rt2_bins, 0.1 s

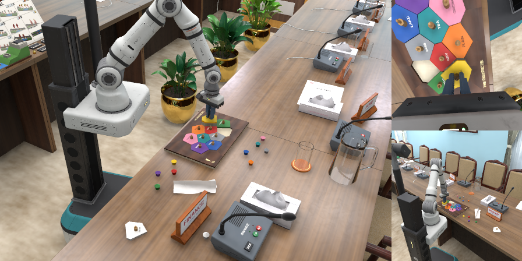R 484 145 61, 0 0 -100, -92 38 0, 12. Base. Camera 776 -1369 1105, -19 78 -59, 97 25 3

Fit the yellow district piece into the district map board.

0 128 128 124 128 128 128 255 128 128 128
